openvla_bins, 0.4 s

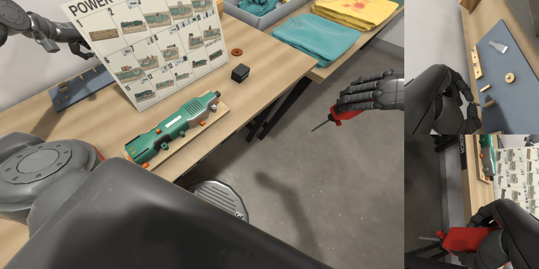R 385 -70 345, 8 -2 100, -100 -3 8, 36, tips 14 20 124, 20 70 125, 5 71 125, -12 72 122, -27 68 109. L -424 -316 544, -11 20 97, -63 74 -22, 0, tips 17 -36 105, 19 -56 108, 6 -44 69, -10 -41 61, -21 -40 55. Base. Head 26 57. Camera 402, -6 -43 -90

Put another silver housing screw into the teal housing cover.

128 128 127 128 128 128 55 128 128 128 128 128 128 128 128 128 128 128 128 128 128 128 120 188 91 129 131 133 0 128 128 128 128 128 128 128 128 128 128 128 128 128 128 128 128 128 128 128 128
